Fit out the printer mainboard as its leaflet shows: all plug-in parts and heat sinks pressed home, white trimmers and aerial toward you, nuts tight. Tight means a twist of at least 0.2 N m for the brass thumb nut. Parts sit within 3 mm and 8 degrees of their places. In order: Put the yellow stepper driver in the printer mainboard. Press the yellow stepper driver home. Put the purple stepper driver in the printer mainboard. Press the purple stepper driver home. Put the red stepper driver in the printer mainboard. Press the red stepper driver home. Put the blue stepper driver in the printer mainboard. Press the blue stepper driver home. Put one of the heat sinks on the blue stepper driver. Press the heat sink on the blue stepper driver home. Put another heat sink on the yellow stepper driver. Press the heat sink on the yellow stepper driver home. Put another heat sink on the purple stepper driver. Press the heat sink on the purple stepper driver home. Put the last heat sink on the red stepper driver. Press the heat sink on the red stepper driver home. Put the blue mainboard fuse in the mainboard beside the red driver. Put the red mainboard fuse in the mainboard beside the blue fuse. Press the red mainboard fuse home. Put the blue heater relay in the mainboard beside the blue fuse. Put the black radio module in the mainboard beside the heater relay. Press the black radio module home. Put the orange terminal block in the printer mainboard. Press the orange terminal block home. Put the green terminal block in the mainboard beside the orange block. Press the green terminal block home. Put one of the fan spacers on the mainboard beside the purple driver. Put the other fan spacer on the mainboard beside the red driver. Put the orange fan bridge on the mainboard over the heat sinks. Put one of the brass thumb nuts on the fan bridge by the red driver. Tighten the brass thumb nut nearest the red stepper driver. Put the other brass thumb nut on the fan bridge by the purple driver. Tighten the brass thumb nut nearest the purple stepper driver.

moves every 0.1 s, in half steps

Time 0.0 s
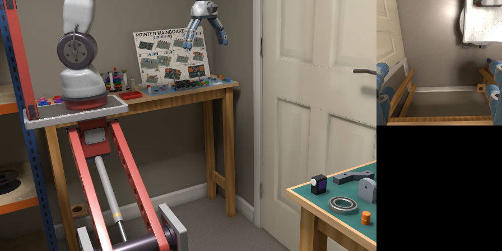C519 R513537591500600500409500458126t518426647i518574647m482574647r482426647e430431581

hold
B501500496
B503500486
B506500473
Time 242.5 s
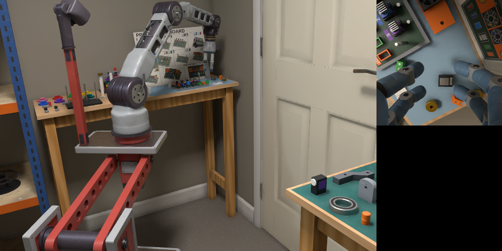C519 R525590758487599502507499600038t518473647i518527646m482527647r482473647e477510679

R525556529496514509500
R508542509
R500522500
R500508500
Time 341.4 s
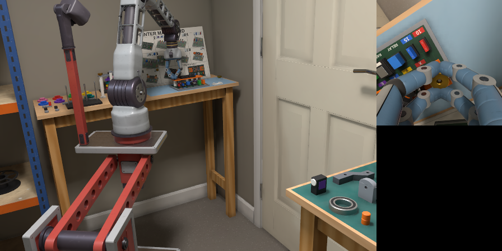C519 R477591728501600500401501515000t519496646i518506646m482505645r482498645e446483650

R500500500501610502500t500510495m500489495
R500500500501610502500
R500500500500610500500
R500500500500610500500r500509496
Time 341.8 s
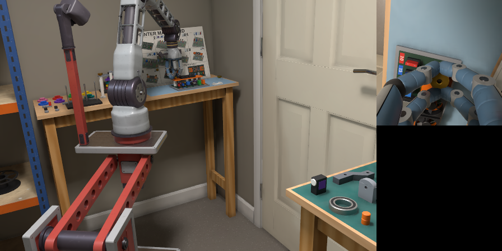C519 R477591728500600499444501583000t519495647i518506646m482505646r482498645e446483651

R498500501500608500500
R500500500500608500500
R500500500502610499500
R500500500502610499500i500486494
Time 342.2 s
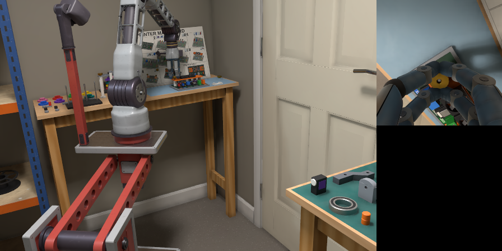C519 R477591728501600500522500598000t519495647i518506646m482504645r482498645e446483650

R500500500501610502500
R501500502501610502500
R501500502500610500500
R498500501500610500500
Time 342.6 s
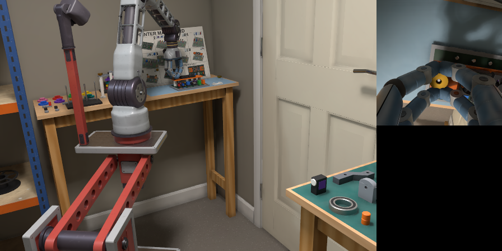C519 R477591728500600499586500550000t519495647i518506647m482504645r482497645e446483651

R498500501500610500500
R500500500502610499500
R501500502502610499500
R501500502501608502500
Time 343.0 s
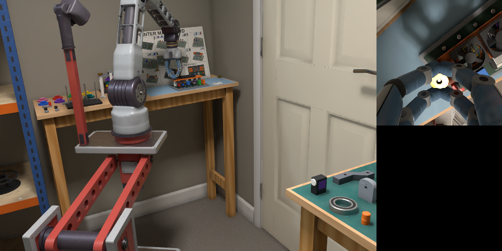C519 R477591728501600500596499471000t519495647i518506647m482504645r482498645e446483650

R501500502501608502500
R501500502500610500500
R500500500500610500500
R500500500500610500500
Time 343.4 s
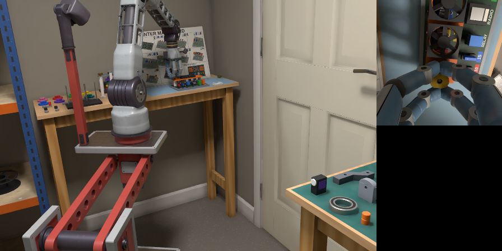C519 R477591728500600500544500410000t519495647i518506647m482505646r482498645e446483650

R500500500500610500500
R501500502500602500500
R500500500500564500500
R500500500500524500500
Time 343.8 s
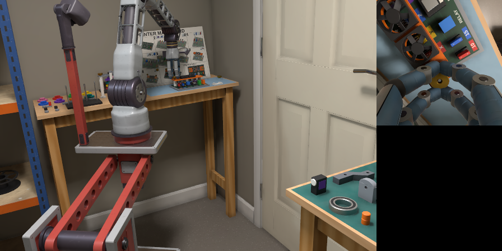C519 R477591728500600500486500401000t519495647i518506647m482505646r482498645e446483650

hold
hold
R500498500
R500494500500492500500t500505497i500491495m500494496r500504497
R500496500500454500500t500497499i500501498m500503499r500495500
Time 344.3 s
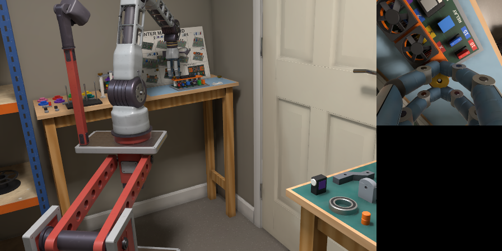C519 R477590728500600500488500401000t519495647i518506647m482504645r482498645e446483650

R500496500500412500500t499491500i500507500m500509501r500489502
R500498500500394500500i500507500m500511502r500489501
R500500500500390500500t500494501i500506501m500509502r500493501
R500500500500390500500m500504501
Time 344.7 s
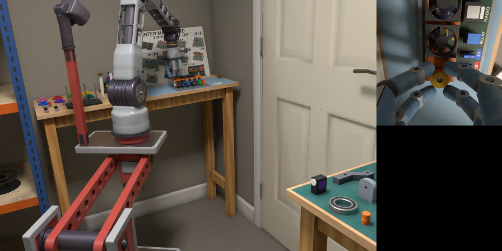C519 R477590728500600500557500418011t518487647i518513646m482514646r482487646e446483650

R500500500500390500500t500499500i500501500
R500500500499390498500
R500500500499390498500m500499500
R500500500500390500500
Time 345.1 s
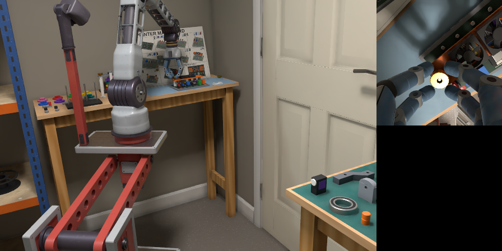C519 R477590728501600500599499486013t518486647i518514646m482515647r482486646e446483650

R502500499500390500500
R500500500500390500500
R500500500500390500500
R500500500500390500500
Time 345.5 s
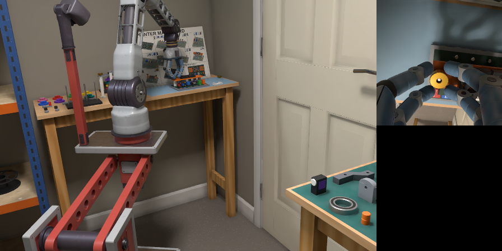C519 R477590728501600500577500564013t518486647i518514646m482514646r482486646e446483650

R500500500500390500500
R500500500499390498500
R500500500499390498500
R500500500498390501500
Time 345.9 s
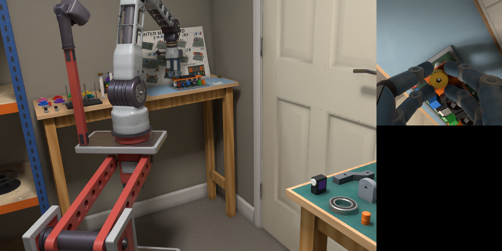C519 R477590728501600500506500600013t518486647i518514646m482514646r482486646e446483650

R500500500498390501500
R500500500500390500500
R500500500500390500500
R500500500499390498500
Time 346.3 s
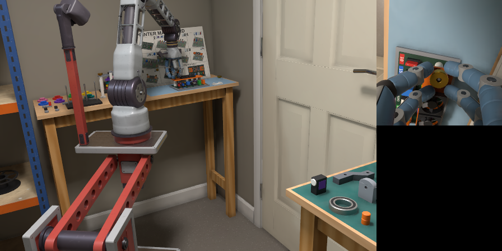C519 R477590728500600500430500572013t518486647i518514646m482514646r482486646e446483650

R500500500499390498500
R500500500500390500500
R500500500500390500500
R500500500500390500500
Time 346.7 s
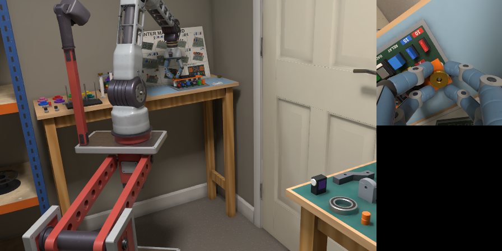C519 R477590728500600500400500497013t518486647i518514646m482514646r482486646e446483650

R500500500500390500500t500502500i500499500m500499500r500501500
R500500500499390498500t500505500i500495500m500495500r500505500
R500500500499398498500t500505500
R500502500500436500500t500505500i500495500m500495500r500505500
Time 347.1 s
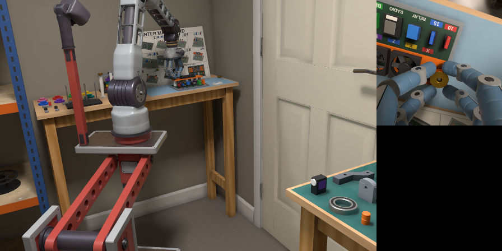C519 R477590728501600500433500426005t518490647i518511647m482511647r482489647e446483650

R500504500500476500500t500505500i500495500m500495500r500505500
R500504500t500505500i500495500m500495500r500505500
R500504500500508500500t500502499i500498499m500498499r500502499
R500504500500548500500t500506498i500492497m500492497r500508497
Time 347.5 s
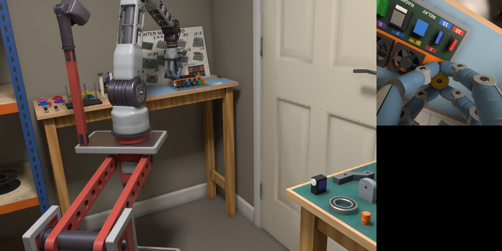C519 R477591728501600500439500421000t518494647i518508647m482507647r482493647e446483650

R500502500500588500500t500509496i500487494m500487494r500513494
R500500500501606502500t500508497i500489496m500489496r500510496
R500500500501610502500t500508496i500489495m500489495r500511495
R500500500500610500500t500509495i500488494m500487494r500512494
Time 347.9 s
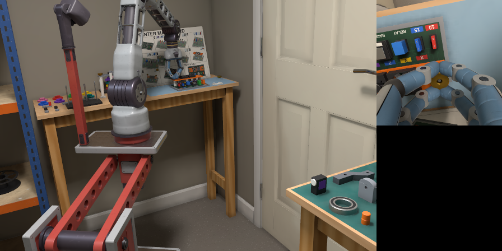C519 R477591728500600500402500481000t519494647i518506646m482506647r482494646e446483650

R500500500500610500500t500510495i500486493m500486493r500513493
R500500500500610500500r500513494
R500500500500610500500i500487494
R500500500500610500500
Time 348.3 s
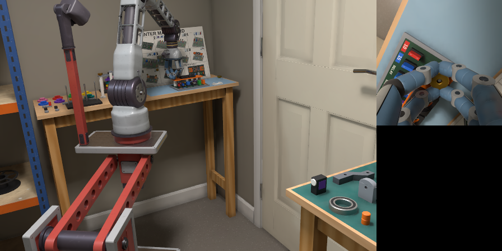C519 R477591728501600499420501560000t519495646i518506646m482506646r482495646e446483651

R500500500500610500500
R500500500503610501500
R501500502503612501500
R500500500500612500500
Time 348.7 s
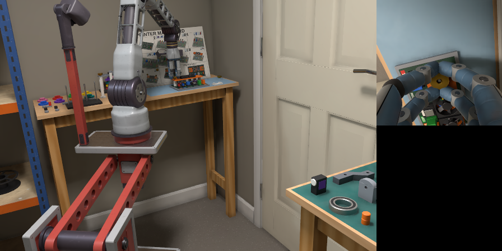C519 R477591728500600500490500599000t519495646i518506646m482506646r482495646e446483650

R500500500500610500500
R500500500500610500500
R500500500501610502500
R501500502501610502500
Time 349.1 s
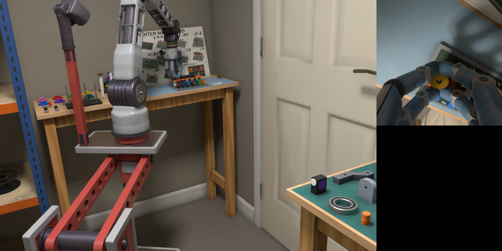C519 R477591728500600500566500575000t519495646i518506646m482506646r482495646e446483651

R500500500500610500500
R500500500500610500500
R500500500500610500500
R500500500500610500500
